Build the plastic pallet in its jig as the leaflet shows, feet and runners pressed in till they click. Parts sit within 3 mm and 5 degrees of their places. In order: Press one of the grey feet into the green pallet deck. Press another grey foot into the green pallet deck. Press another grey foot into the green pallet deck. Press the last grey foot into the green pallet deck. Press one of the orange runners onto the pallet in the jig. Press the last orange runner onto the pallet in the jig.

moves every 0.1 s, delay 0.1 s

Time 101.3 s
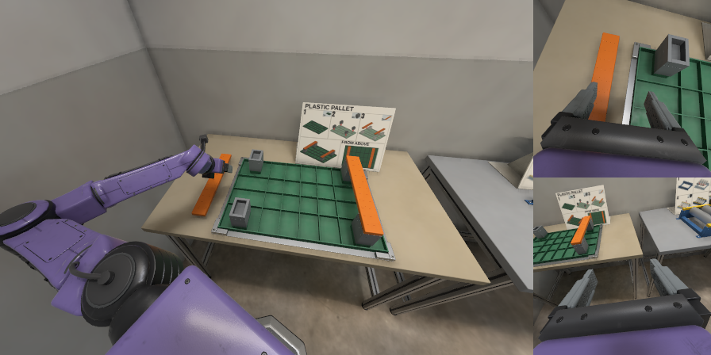C545 R631592214517539591599494484094e576507196 L448628384510575565599499485084e382582292 E534546

L469530505
L481520503
L489511501
hold
hold
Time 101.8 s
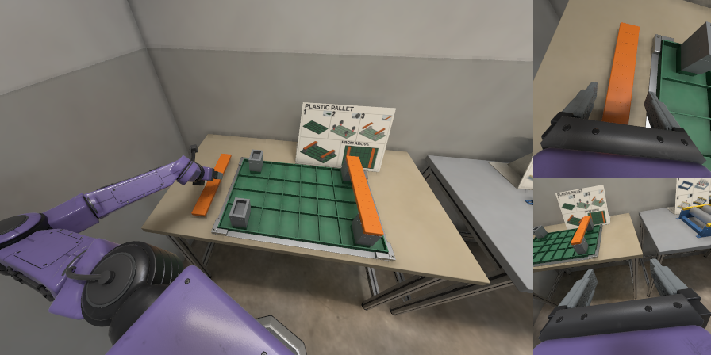C545 R631592214517539591599494484094e576507196 L437638386510575565599500486084e380584285 E534546

L500500500
hold
hold
L500500500
hold
L500500501
L501500501499500500500
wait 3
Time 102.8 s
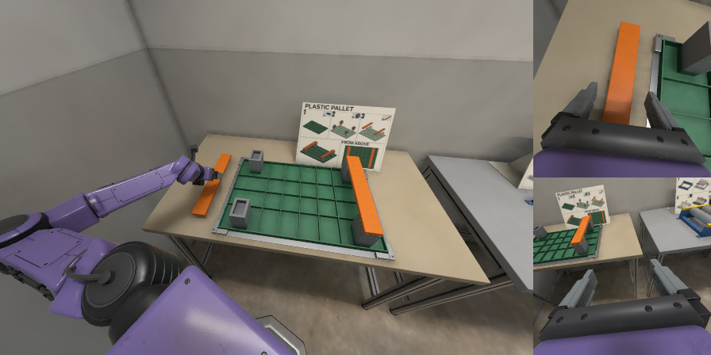C545 R631592214517539591599494484094e576507196 L437639386509576564599499486084e380583286 E534546

L500509504
L501519508
L501531513
L502535515
L502532513
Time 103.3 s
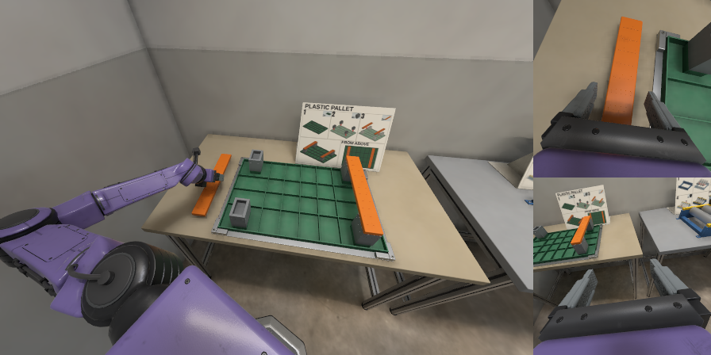C545 R631592214517539591599494484094e576507196 L437645389509576564599499486084e381584289 E534546

L502524510
L501514505
L500506502501501500500
hold
hold
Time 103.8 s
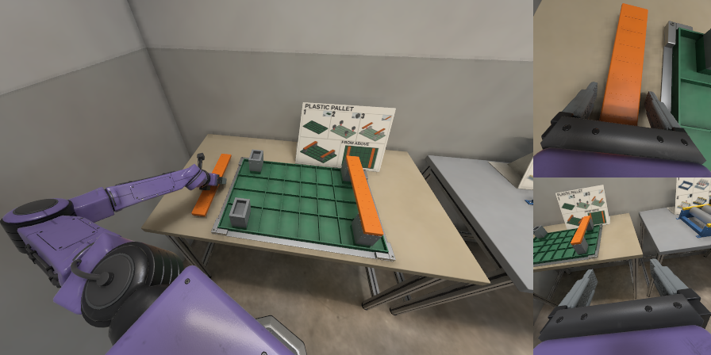C545 R631592214517539591599494484094e576507196 L438653392510576565599500486084e383583295 E534546

L500500500
hold
L500500500500500500460
L500500500500500500460
L500500500500500500460
L500500500500500500490
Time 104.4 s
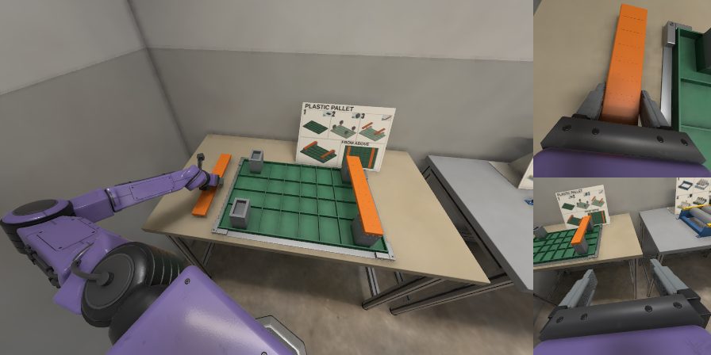C545 R631592214517539591599494484094e576507196 L438653392510576565599500485060e383583295 E534546

L500500500500500500490
L500500500500500500490
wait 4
L500488500
L500475500
L500459500
L500452499
L500456500
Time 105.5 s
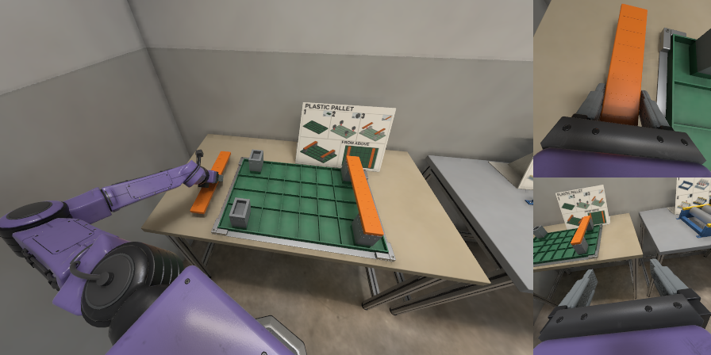C545 R631592214517539591599494484094e576507195 L438645392510576565599500485060e382583291 E534546

L501466500
L500481501
L500491500
L500497500
hold
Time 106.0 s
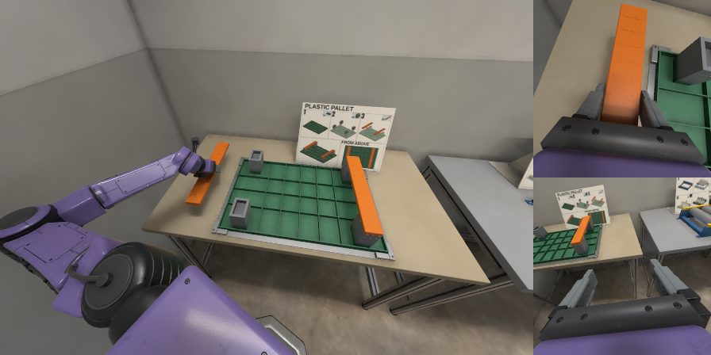C545 R631592214517539591599494484094e576507196 L438634392510576565599500485060e381583290 E534546

hold
hold
L509496497
L519493494
L533488489
L543485486
